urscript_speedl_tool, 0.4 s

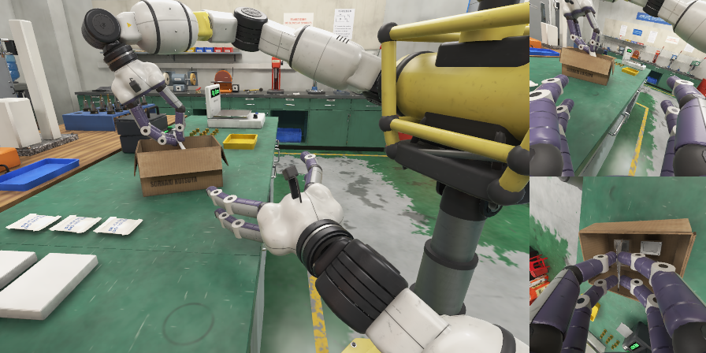R -290 207 891, 45 88 15, -84 47 -28, 0, tips 29 -12 237, 29 12 236, -29 14 236, -29 -11 236. L 3 257 597, -36 0 93, 91 -24 34, 202, tips 29 117 235, 29 -117 235, -29 -117 235, -29 116 234. Camera 376, 0 36 93, 100 -1 0

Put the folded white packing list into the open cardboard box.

speedl(in_tool([-0.004, 0.010, 0.015, 0.00, 0.00, 0.00]), a=5) # right
rq_move(255) # right
set_thumb([0.000, 0.000, 0.000]) # right
set_index([0.000, 0.000, 0.000]) # right
set_middle([0.000, 0.000, 0.000]) # right
set_ring([0.000, 0.000, 0.000]) # right
speedl(in_tool([0.000, 0.000, 0.000, 0.00, 0.00, 0.00]), a=5) # left
rq_move(0) # left
set_thumb([0.000, 0.000, 0.000]) # left
set_index([0.000, 0.000, 0.000]) # left
set_middle([0.000, 0.000, 0.000]) # left
set_ring([0.000, 0.000, 0.000]) # left
